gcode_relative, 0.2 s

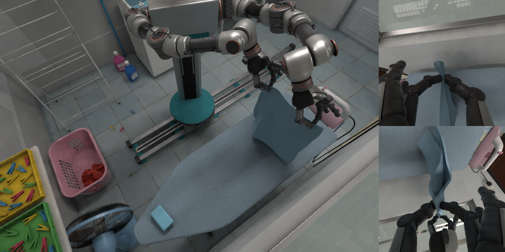R 650 277 1244, 49 46 -74, -53 83 17, 0, tips 0 -16 144, 23 78 145, 0 2 139, -23 78 145. L 836 369 1244, 55 34 -77, 34 -93 -17, 1, tips 0 13 143, 23 -78 145, 0 -6 141, -23 -78 145. Base. Camera 1139 -69 1913, -48 1 -88, 13 99 -7

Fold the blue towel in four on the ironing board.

T1 G91 G1 X3.1 Y-6.2 Z-4.2 A-1.0 B-0.4 C0.0 S0.0
T2 G91 G1 X2.8 Y-6.3 Z-5.1 A-0.8 B-0.2 C0.0 S0.0
